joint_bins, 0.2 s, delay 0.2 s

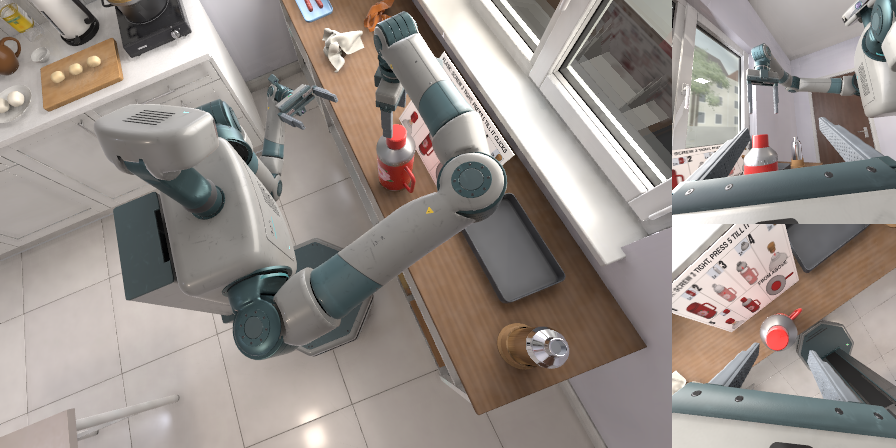R joints 103 -5 -87 87 -78 92 -43, 505 170 390, 0 0 -100, -70 -72 0, 90. L joints -3 3 60 109 -49 111 -52, 332 359 297, 37 -83 41, -92 -38 6, 128. Torso joints 800. Base. Camera 268 -337 1174, -2 35 -94, 92 -35 -15

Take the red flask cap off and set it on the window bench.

125 128 126 127 125 125 132 179 113 132 108 131 104 102 102 255 128 128 128 128
